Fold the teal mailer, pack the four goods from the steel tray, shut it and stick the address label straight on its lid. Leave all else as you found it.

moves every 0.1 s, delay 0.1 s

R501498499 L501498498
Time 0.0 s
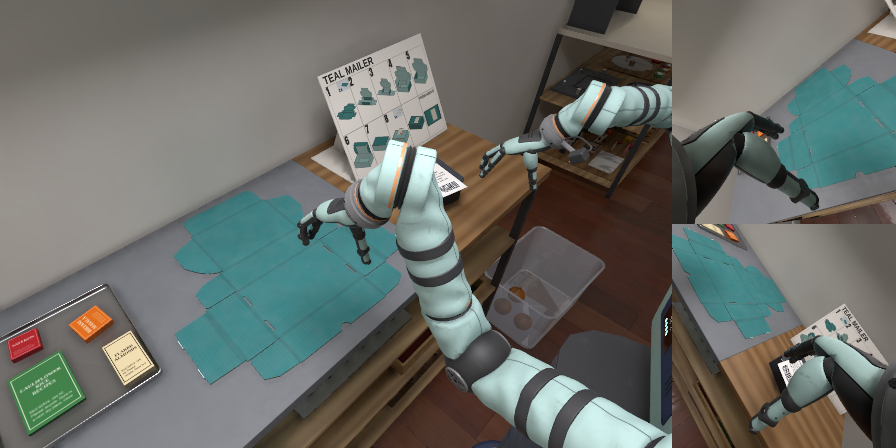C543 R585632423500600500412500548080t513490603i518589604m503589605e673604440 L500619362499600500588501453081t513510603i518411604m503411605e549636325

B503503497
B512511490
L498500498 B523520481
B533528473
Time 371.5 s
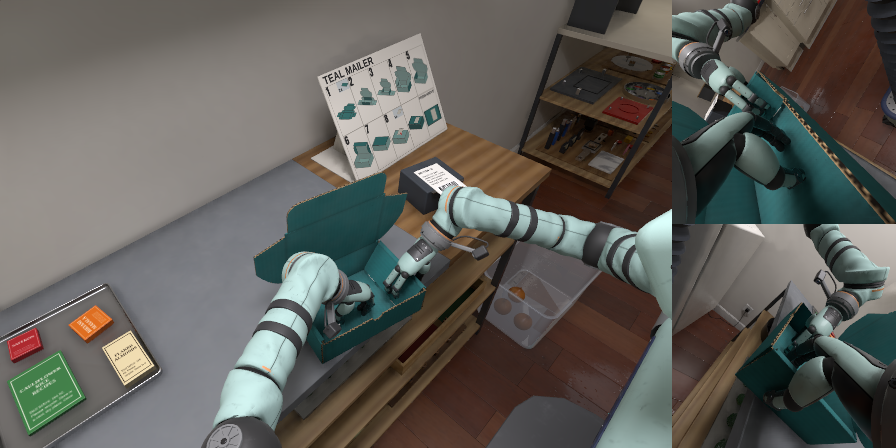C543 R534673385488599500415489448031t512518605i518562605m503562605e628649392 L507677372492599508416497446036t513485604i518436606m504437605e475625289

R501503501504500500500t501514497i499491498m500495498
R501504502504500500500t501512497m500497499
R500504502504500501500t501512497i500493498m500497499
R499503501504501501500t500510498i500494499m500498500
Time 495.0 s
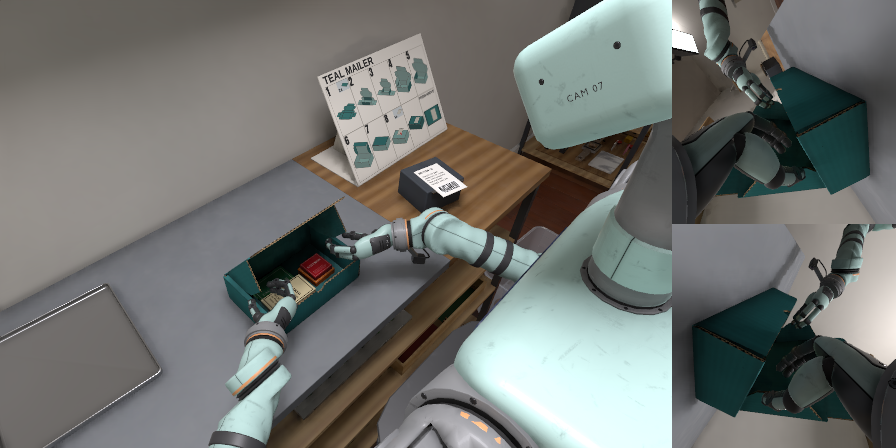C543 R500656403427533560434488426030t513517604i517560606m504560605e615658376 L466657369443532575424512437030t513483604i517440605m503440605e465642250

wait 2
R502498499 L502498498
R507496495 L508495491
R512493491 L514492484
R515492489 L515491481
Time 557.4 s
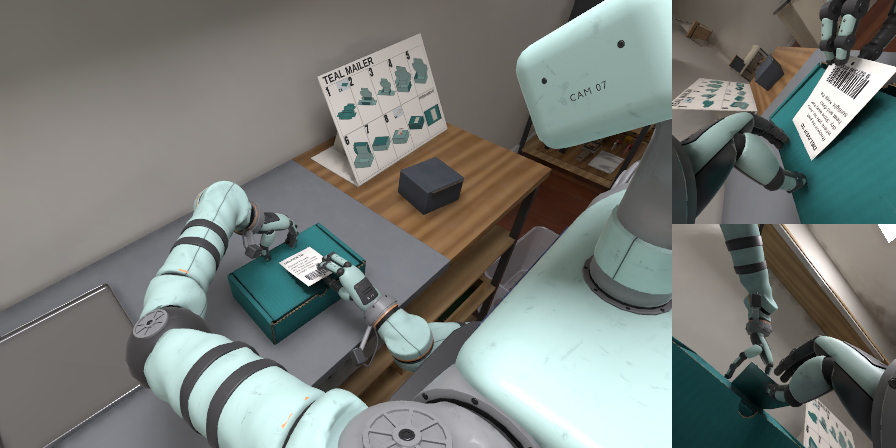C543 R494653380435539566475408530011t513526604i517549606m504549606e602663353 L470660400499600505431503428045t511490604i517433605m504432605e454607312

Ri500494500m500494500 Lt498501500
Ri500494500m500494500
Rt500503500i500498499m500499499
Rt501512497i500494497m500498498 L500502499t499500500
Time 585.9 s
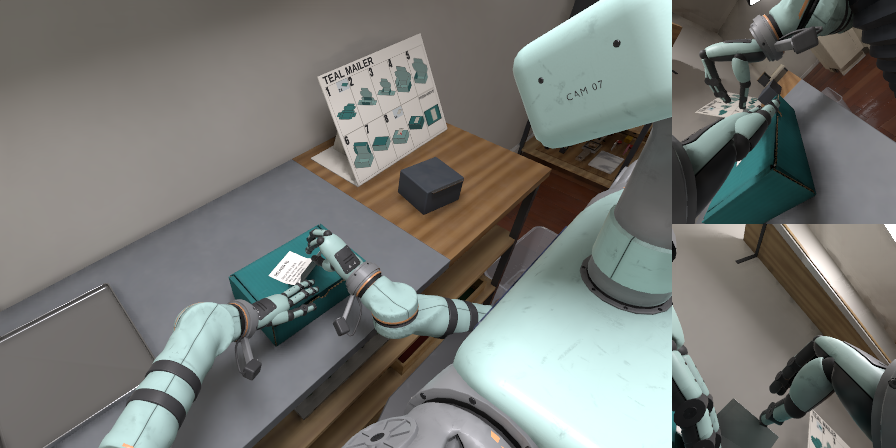C543 R485639385434538565472408526015t506499604i516524596m504530600e593663357 L476669360518596522441528425025t547413562i522380581m504371586e445620265

R507498497500498500500
R508499496500498500500
R507500497500498500500
R507499497500498500500
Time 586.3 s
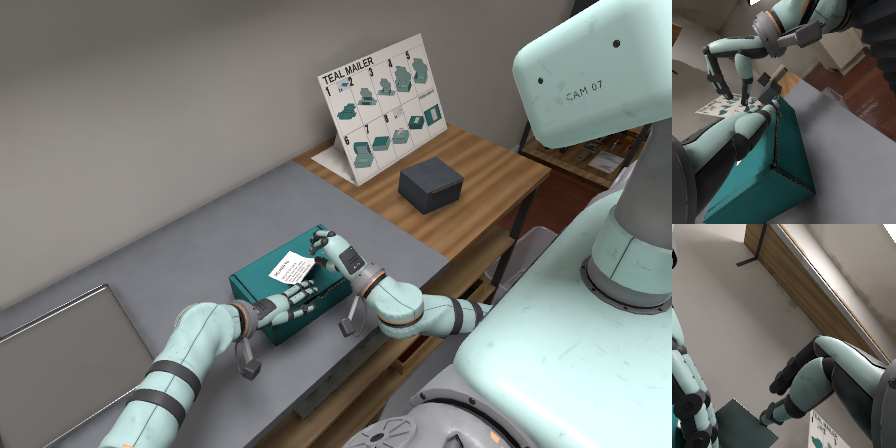C543 R488639384433539563471408526015t506499604i516524596m504530600e597663358 L476669360518596522441528425025t547413562i522380581m504371586e445620265

R506498497500497500500
R506499497500497501500
R505499498500497501500
R505499498500496500500
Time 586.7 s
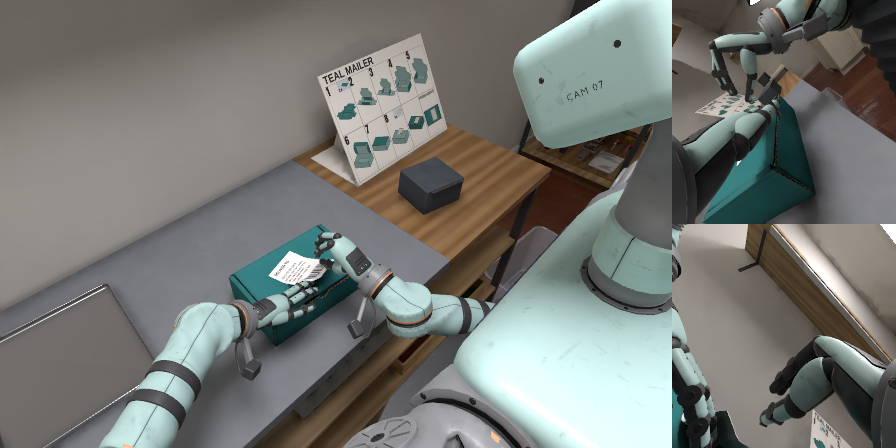C543 R490639383430538560470408525015t506499604i516524596m504530600e600663359 L476669360518596522441528425025t547413562i522380581m504371586e445620265

R505499498500496500500
R505498498500497500500
R505498498500497500500
R505499498500496500500
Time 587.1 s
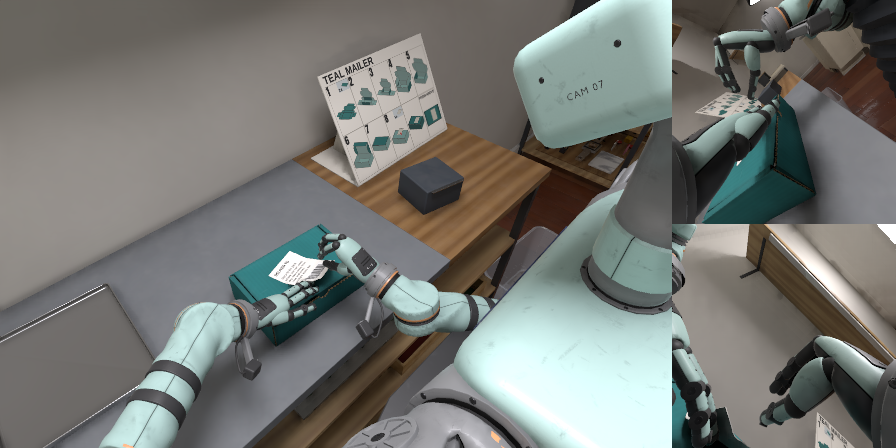C543 R491639382427539557469408523015t506499604i516524596m504530600e603663361 L476669360518596522441528425025t547413562i522380581m504371586e445620265

R505499497500496501500
R505499497500496501500
R505500498500496500500
R504500498500497500500
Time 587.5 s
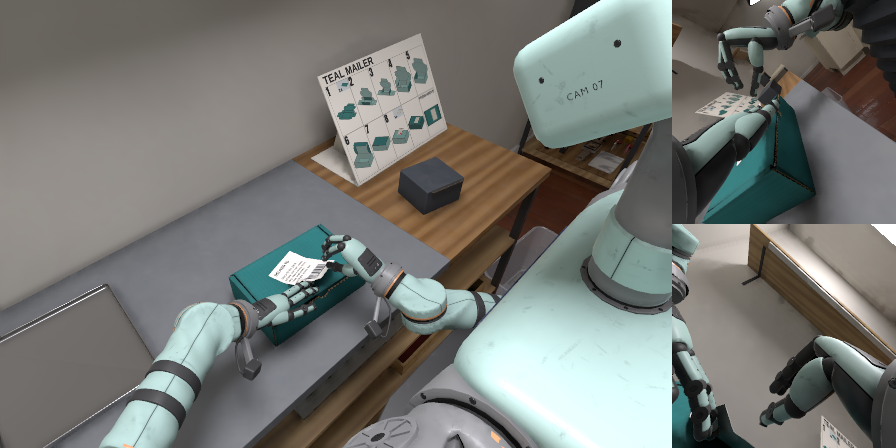C543 R493639381424538552468408521015t506499604i516524596m504530600e606662364 L476669360518596522441528425025t547413562i522380581m504371586e445620265

R504499498500497500500
R505499498500497500500
R505500498500497500500
R504501498500497501500
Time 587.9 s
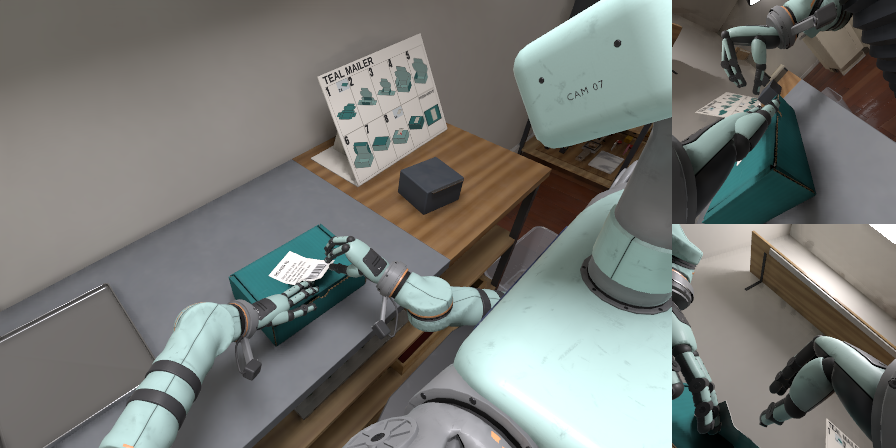C543 R494640380421539548467408520015t506499604i516524596m504530600e609661366 L476669360518596522441528425025t547413562i522380581m504371586e446620265

R504500498500497501500
R504500498500497500500
R503500498500497500500
hold
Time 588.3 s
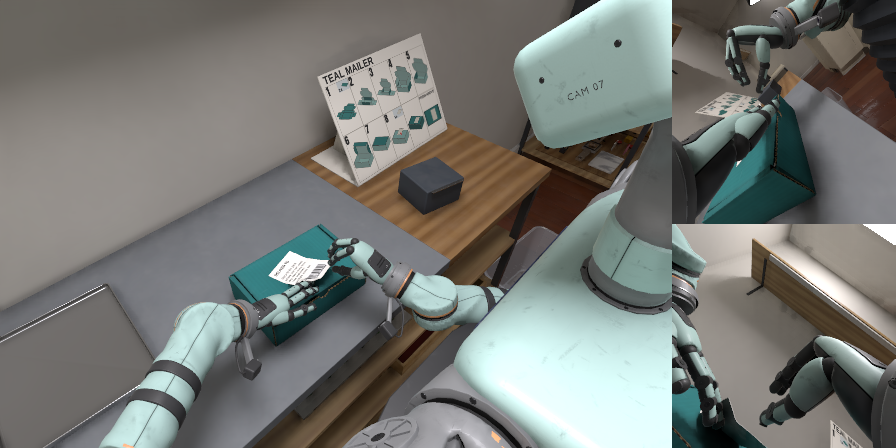C543 R495640379419539544466408518015t506499604i516524596m504530600e611661367 L476669360518596522441528425025t547413562i522380581m504371586e446620265

R502498499
hold
hold
R501500500499500499500t507500501i501509505m499512504
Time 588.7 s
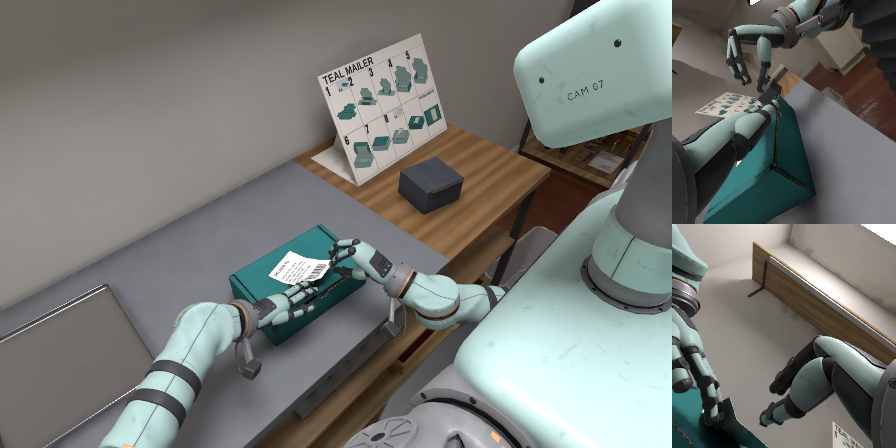C543 R496640379419538544466408518015t506499604i516524596m504530600e611661367 L476669360518596522441528425025t547413562i522380581m504371586e446620265

R501502501t507505500i502530509m499524505 L501498500
R502503501499500498500t506509500i502529508 L501497500
R502503500499500498500t502509500 L501497499
R501503500499500498500t501511500 L501497499
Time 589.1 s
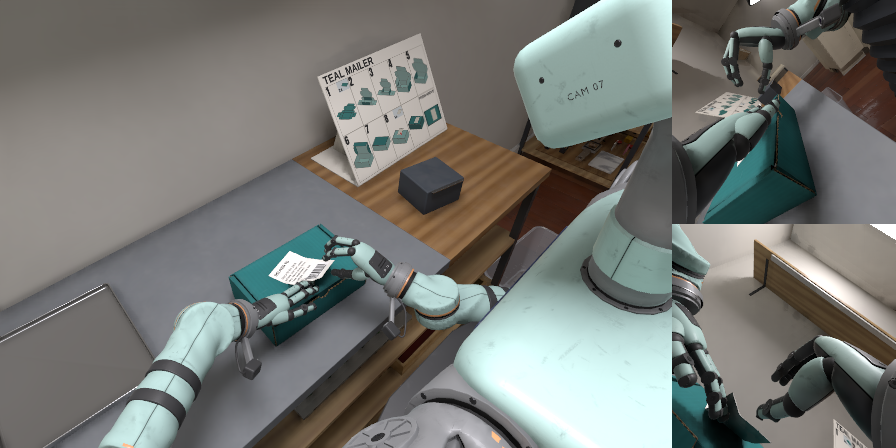C543 R496642379420541543464409519033t512505604i518549605m503551605e612661367 L476668360518596522441528424025t547413562i522380581m504371586e445619265

R501504500499500497500t500514500
R501504500498500497500 L501497500
R502505500498500498500t500509500 L501497500
R502505501499500498500t500506500e501499503 L501497500
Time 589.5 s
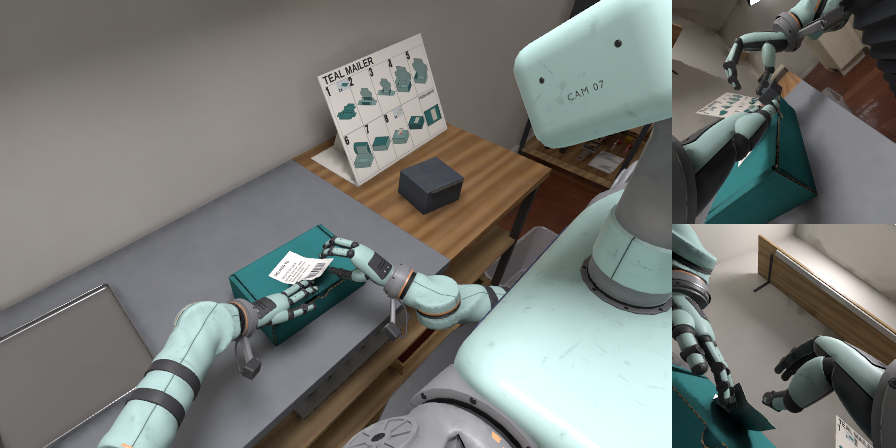C543 R496644379421545542460411521023t513518605i518554605m503554605e612661367 L476668360518596522441528425025t547413562i522380581m504371586e445619265

R502504501499500497500t500501500 L501497500
R502504500498500497500t500506499i500496499m500498499 L501497500
R502504500498500498500t500502500i500500501m501500500 L501497500
R501503500499500498500t500505499i500498500m500499500
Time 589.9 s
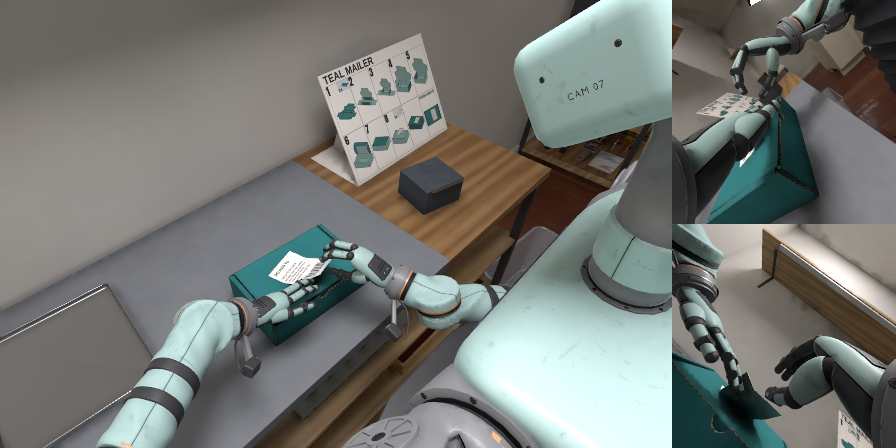C543 R496647379423549541457413523017t513523604i518552605m503553605e613660368 L476667360518596522441528425025t547413562i522380581m504371586e445619265

R501503500499500498500t500500501i500502500m500501500 L501497500
R502503500499500498500
R502502500499500498500t500499500m500501500
hold
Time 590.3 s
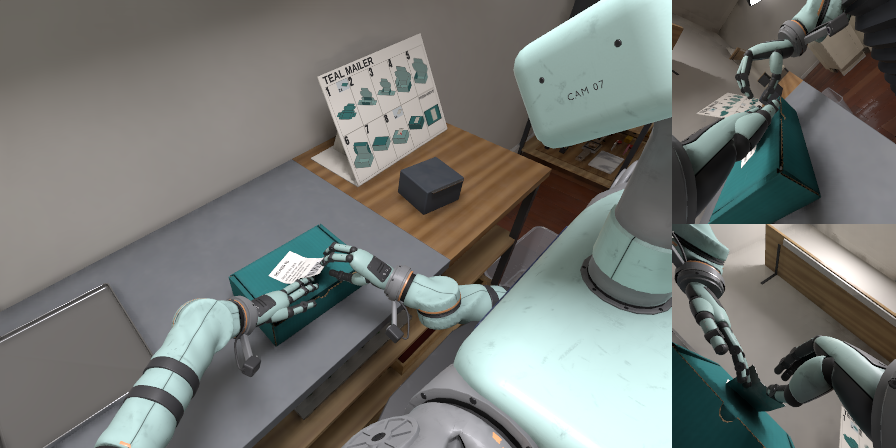C543 R497649380425552540454415524017t513524605i518554605m504554605e613660368 L476667360518596522441528425025t547413562i522380581m504371586e445618265

hold
R501499500 L500498499
hold
hold
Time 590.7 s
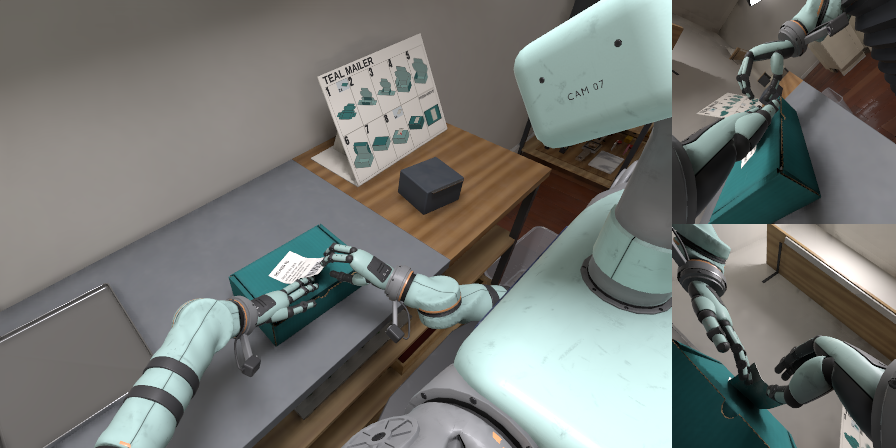C543 R497649380425553540454415525017t513524604i518554605m504554605e613660368 L476666360518596522441528425025t547413562i522380581m504371586e445618265

R500500500
R498501501
R497501501
R497501501
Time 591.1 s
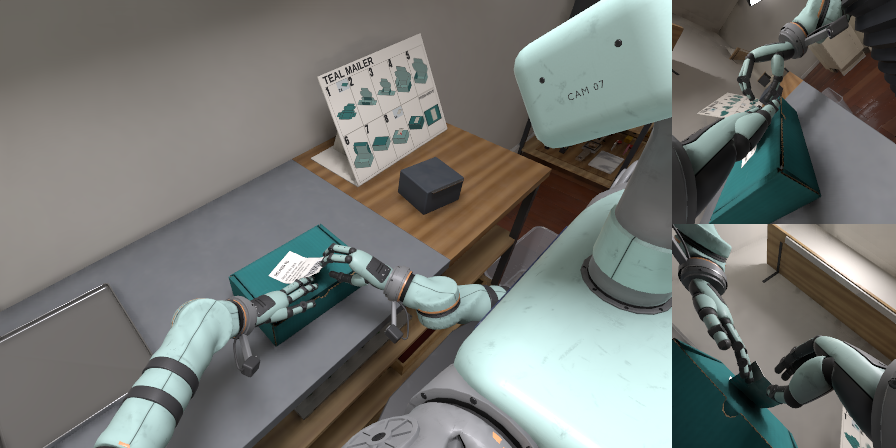C543 R496650380425553540454415525017t513524604i518554605m504554605e612661368 L476666360518596522441528425025t547413562i522380581m504371586e445618265

R498501502
R498501502
R497501502
R497501502
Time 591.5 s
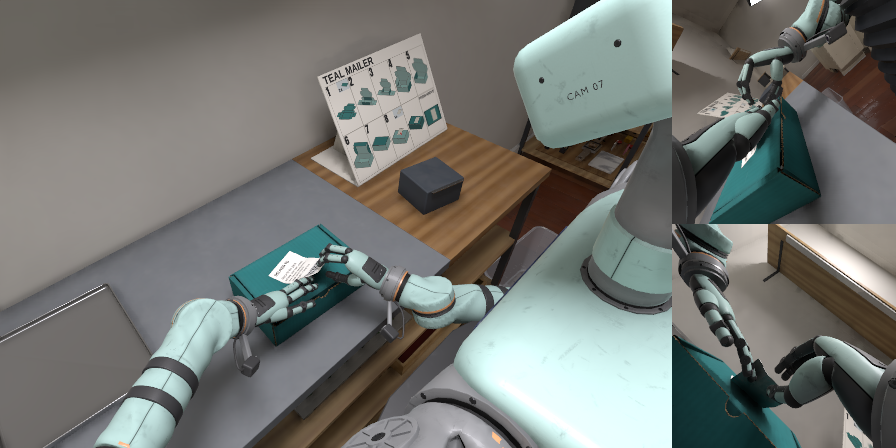C543 R494651381425553540454415525017t513524604i518554605m504554605e611661368 L476666360518596522441528425025t547413562i522380581m504371586e445618265

R497502502
R497502502
R498501502
R498501502
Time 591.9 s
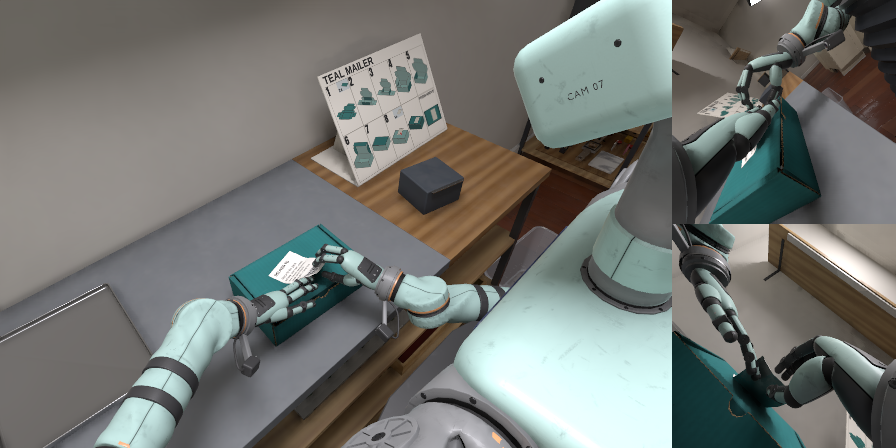C543 R492653382425553540454415525017t513524604i518554605m504554605e609661369 L476666360518596522441528425025t547413562i522380581m504371586e445618265

R498501501
R499501501
R500500500
hold
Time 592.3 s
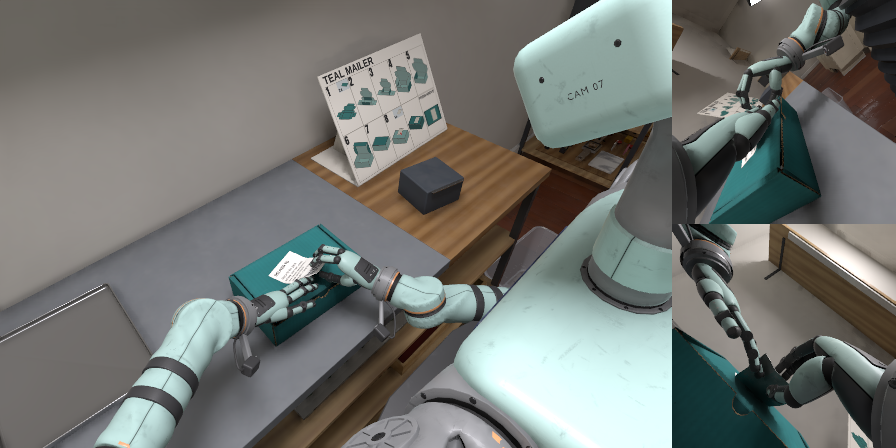C543 R491654383425553540454415525017t513524604i518554605m504554605e608661369 L476666360518596522441528425025t547413562i522380581m504371586e445618265

hold
Rt500502500i500498500m500498500
Rt500504500i500496500m500496500
Rm500495500
Rt500504500i500496500m500495500
Rt500503500i500496500m500495500
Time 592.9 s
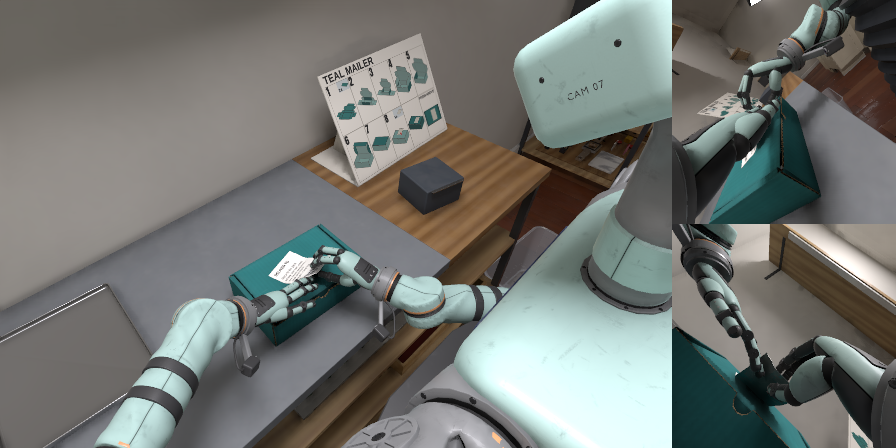C543 R491654382425553540454415525010t513528604i518551605m504550605e608661368 L476666360518596522441528425025t547413562i522380581m504371586e445618265

Rt500503500i500496500m500495500
Rt500503500i500496500m500495500
Rt500504500i500496500m500495500
Rt500504500i500495500
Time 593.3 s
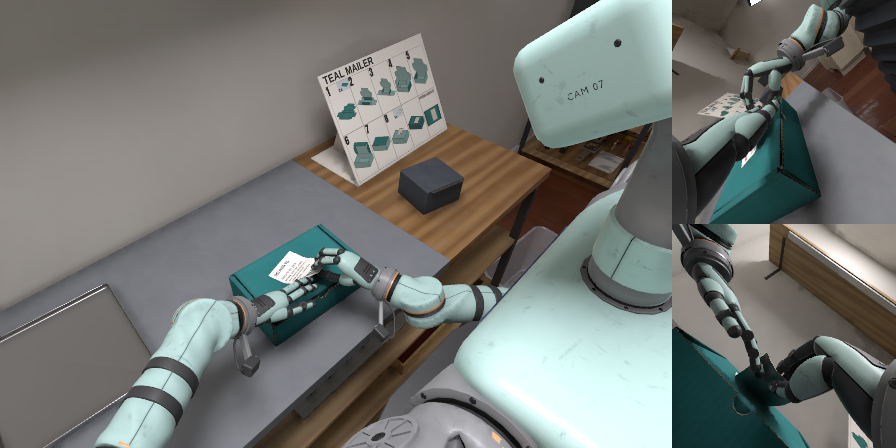C543 R491654382425553540454415525001t513531604i518546605m504544605e608661368 L476666360518596522441528425025t547413562i522380581m504371586e445618265

Rt500504500m500499500
Rt500505500
Rt501510496i499494497m500495497
Rt502519492i498488494m501492496
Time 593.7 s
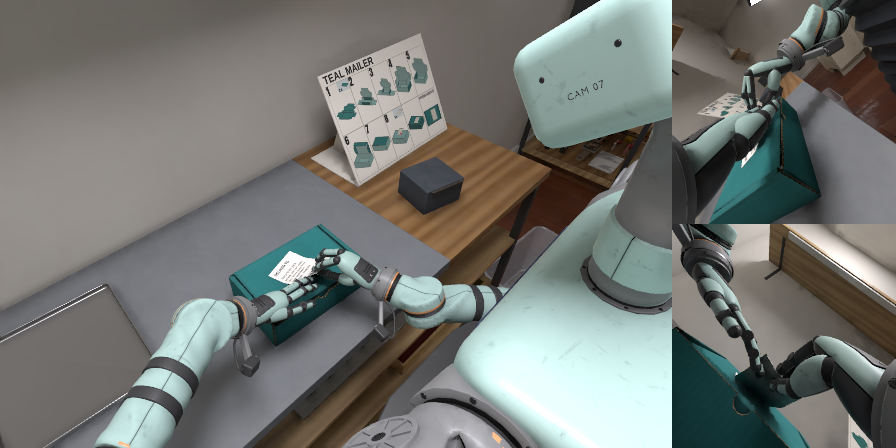C543 R491654382425553540454415525000t513533605i518544606m503544606e608661368 L476666360518596522441528425025t547413562i522380581m504371586e445618265

Rt503526486i498483491m501489494
Rt503525487
Ri500484492
R501498500m499489495
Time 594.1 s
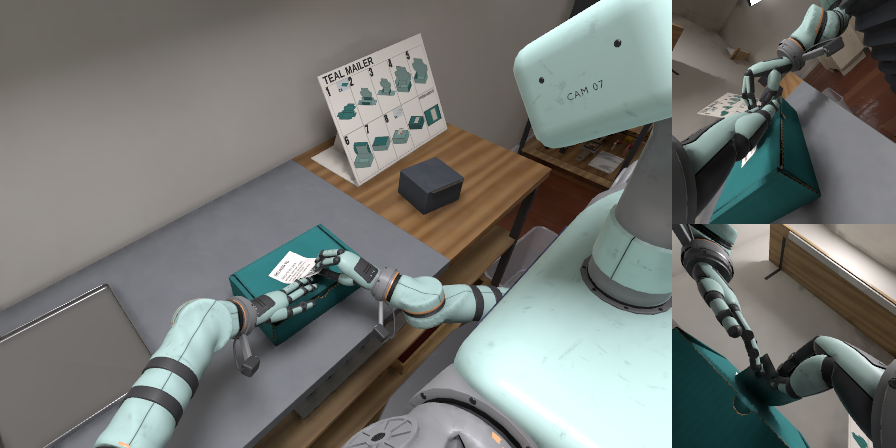C543 R491654383425553540454415525000t513535604i517542605m506542605e608661369 L476666360518596522441528425025t547413562i522380581m504371586e445618265

Rm498489494
hold
hold
hold
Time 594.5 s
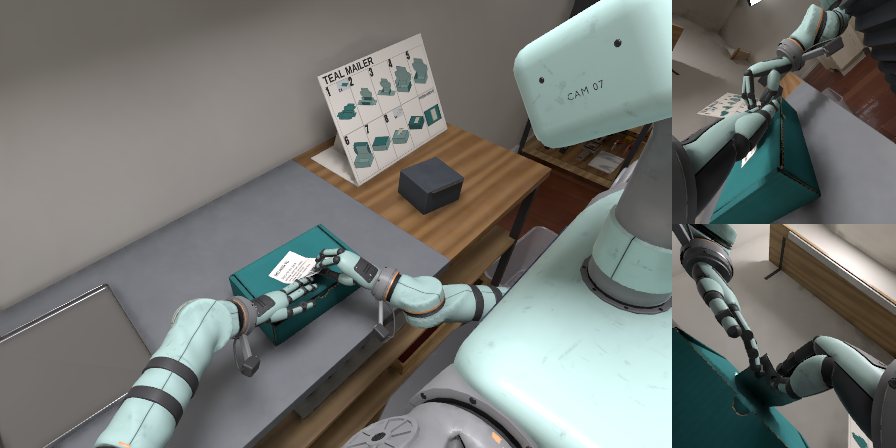C543 R491653383425553540454415525000t513535604i518542605m505542605e608661369 L476666360518596522441528425025t547413562i522380581m504371586e445618265

hold
L498498492500500501500
L494497484499500501500
L492496483498500501500
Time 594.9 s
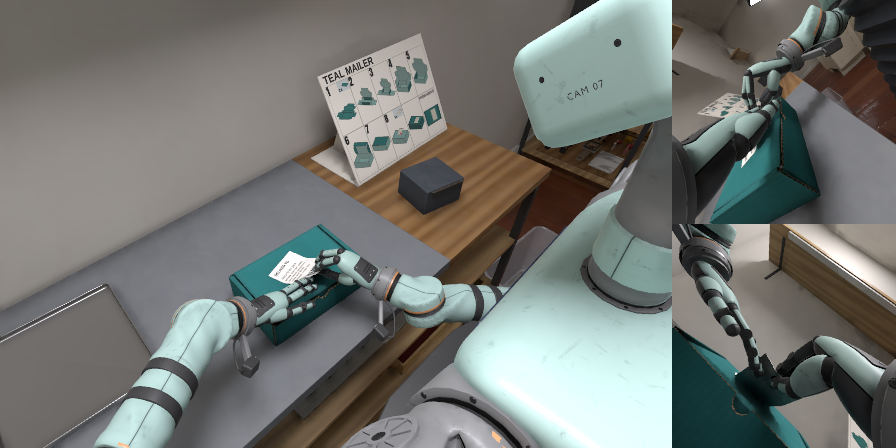C543 R491653383425553540454415525000t514535604i518542605m506542605e608661369 L475666358517596521441528424025t547413562i522380581m504371586e445617261

L491496487498500502500
L490496491499502503500
L487496495499504504500
L484497498499505504500
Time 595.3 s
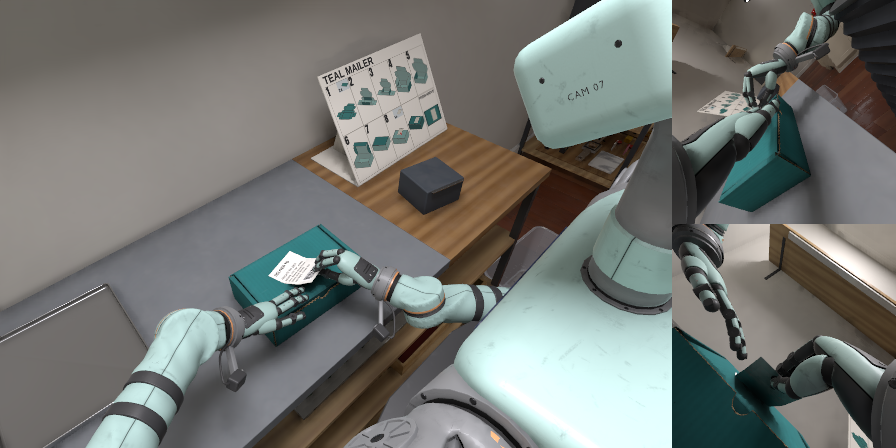C543 R491653383425553540454415525000t514535604i518542605m506542605e608661369 L470665353515597519438524425025t547413562i522380581m504371586e444614258

L482497501500504504500
L482498504500504504500
L483498506499505504500
L485498508499504504500
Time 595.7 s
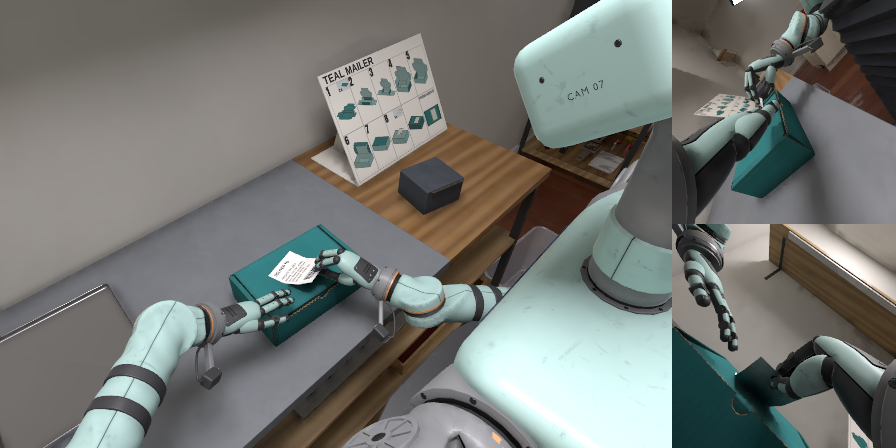C543 R491653383425553540454415525000t514535604i518542605m506542605e608661369 L462665354510598518432520429025t547413562i522380581m504371586e443613262

L486498509500503504500
L487499509500503505500
L487500509500502505500
L487500511501501505500
